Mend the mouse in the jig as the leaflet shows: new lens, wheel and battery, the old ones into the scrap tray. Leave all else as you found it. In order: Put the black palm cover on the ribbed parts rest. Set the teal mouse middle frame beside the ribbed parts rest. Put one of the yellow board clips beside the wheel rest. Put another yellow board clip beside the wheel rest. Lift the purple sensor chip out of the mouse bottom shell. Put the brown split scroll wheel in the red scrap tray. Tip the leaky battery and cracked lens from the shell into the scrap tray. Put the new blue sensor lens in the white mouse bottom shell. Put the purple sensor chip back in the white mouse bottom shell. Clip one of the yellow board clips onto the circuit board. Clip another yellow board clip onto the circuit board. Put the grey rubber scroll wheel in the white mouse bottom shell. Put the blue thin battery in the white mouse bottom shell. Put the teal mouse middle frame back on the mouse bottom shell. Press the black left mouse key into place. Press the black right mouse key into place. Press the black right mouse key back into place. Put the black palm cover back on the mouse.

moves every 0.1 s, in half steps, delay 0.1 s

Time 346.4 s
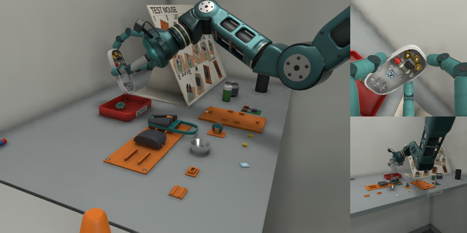C522 R467547454417544534520466592064t500452652i536521653m473516654e566532407

R504514499511500531500
R505516497513500532500
R503518499513500530500
R503516499511500525500
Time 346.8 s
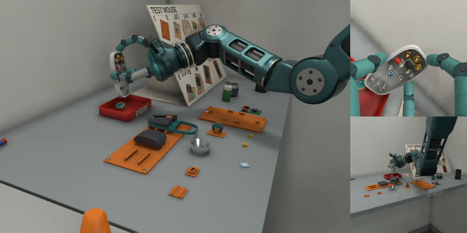C522 R468550453410522537528463589064t500452652i536521653m473516654e573537403

R503510499510500522500
R503506499508500520500
R501504498506500515500
R500502500505500510500
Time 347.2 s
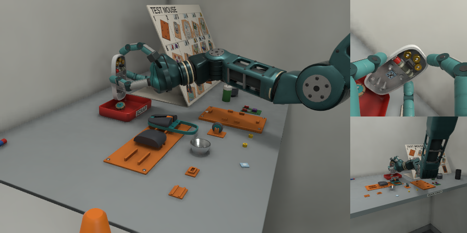C522 R468552453408503538534462586064t500452652i536521653m473516654e575539401

R500500500504502508500
R500500500504500508500
R500500500503500509500
R500500500501500509500
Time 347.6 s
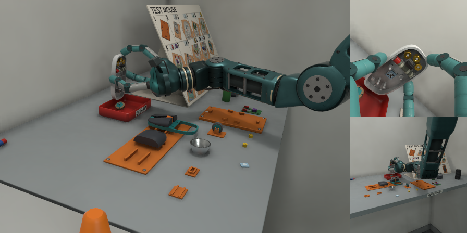C522 R468552453408495538537462585064t500452652i536521653m473516654e575539401

R499500497502500507500
R498500499503500505500
R500498500503500505500
hold
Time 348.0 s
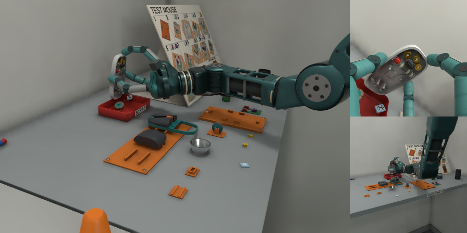C522 R468552453408490538539463584064t500452652i536521653m473516654e575538401

hold
R500500500
hold
hold
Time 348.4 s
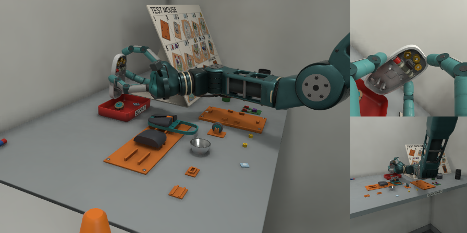C522 R468552453408488538540463584064t500452652i536521653m473516654e575538401

hold
hold
R500500500503500505500
R500500500505500510500
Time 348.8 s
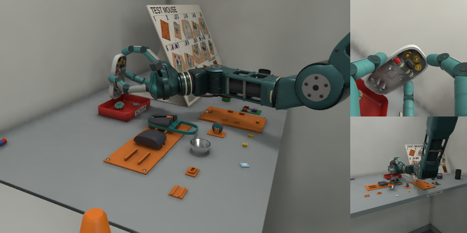C522 R468552453408488538540463584064t500452652i536521653m473516654e575538401

R500502500
hold
hold
hold
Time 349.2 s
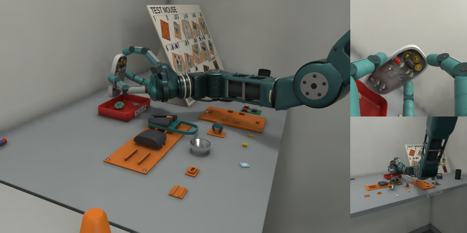C522 R468552453409483538542463583064t500452652i536521653m473516654e574538402

R500500500501500504500
R500500500504500508500
hold
R500500500501500503500
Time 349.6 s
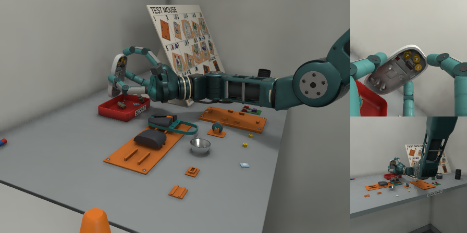C522 R468552453410480538543463583064t500452652i536521653m473516654e573537402

hold
hold
hold
hold
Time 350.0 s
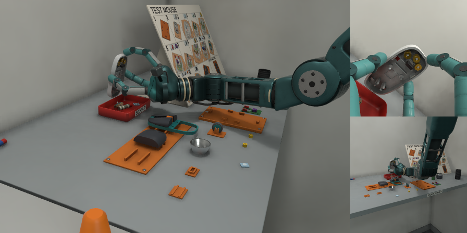C522 R468552453410479538543463582064t500452652i536521653m473516654e573537403

hold
hold
R498494499494498487500
R498488499489498475500
